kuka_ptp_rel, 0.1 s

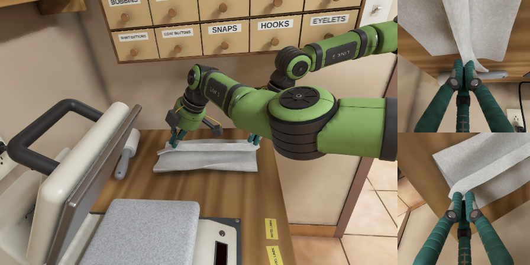R joints 86 -13 -97 50 -93 62 -81, 557 184 946, 22 29 -93, 52 77 37, 7. L joints 78 28 -76 42 54 -70 84, 713 356 947, 39 29 -87, -86 45 -24, 5. Torso joints 755. Camera 191 610 1363, 69 -45 -56, -61 -79 -11

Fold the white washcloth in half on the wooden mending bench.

R: PTP_REL {A1 -0.08, A2 0.13, A3 -0.11, A4 -0.11, A5 -0.12, A6 -0.11, A7 0.37}
R: GRIP(0.0)
L: PTP_REL {A1 -0.06, A2 -0.87, A3 0.00, A4 -1.20, A5 -0.08, A6 0.38, A7 -0.18}
L: GRIP(0.0)
